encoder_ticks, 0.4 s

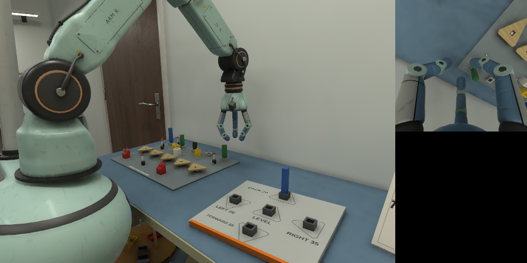R joints 5 33 99 0 44 -101, 517 -48 124, 0 -1 -100, -10 99 -1, 37, tips 0 -27 147, 23 13 146, -23 13 146. Torso joints 322. Base. Camera -153 -591 348, 66 72 -23, 73 -68 -4
2104,2424,3170,2043,2554,904,37,0,-27,147,23,13,146,-23,13,146,322,0,0,2048

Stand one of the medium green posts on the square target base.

2022,2478,3103,2044,2568,985,37,0,-27,147,23,13,147,-23,13,146,322,0,0,2048
